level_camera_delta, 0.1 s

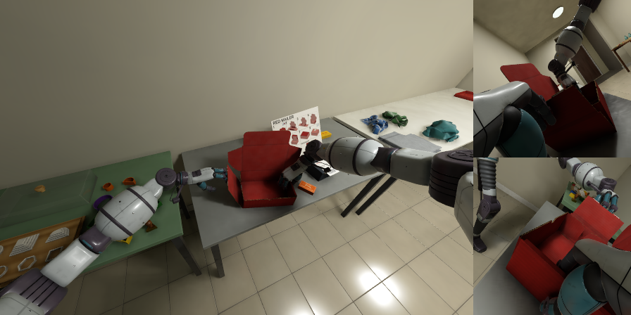R 279 707 540, -3 100 1, -96 -3 -28, 3, tips 25 43 154, 31 69 153, 8 65 146. L -86 632 499, 54 81 22, -76 58 -30, 60, tips 21 -18 153, 30 -98 155, 6 -98 155. Base. Head 0 42. Camera 1516, 0 67 74, 100 0 0

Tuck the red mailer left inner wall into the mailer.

R500500500500500500497t499523492i499489496m499491494 L518496502500500500501t500499500i500500500m500499500 B500500500
